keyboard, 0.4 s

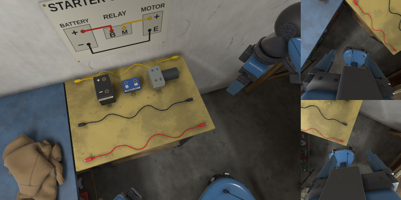R 295 471 272, 0 100 0, 67 0 74, 94. L -62 456 -86, 0 100 0, 67 0 74, 94. Base. Camera 767, 2 92 39, 100 -2 0

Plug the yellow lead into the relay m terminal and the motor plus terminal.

L> d1 B 27 17 -2.0
